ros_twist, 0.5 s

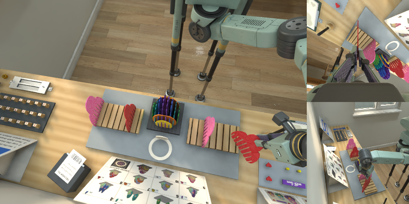R 712 218 1073, -20 -14 -97, 59 -80 -1, 2. Camera 870 -55 1650, -36 -14 -92, -22 97 -6

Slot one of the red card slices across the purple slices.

twist: {linear: {x: 0.041, y: -0.035, z: 0.032}, angular: {x: 0.00, y: -0.02, z: 0.65}}
gripper: {position: 0.000}
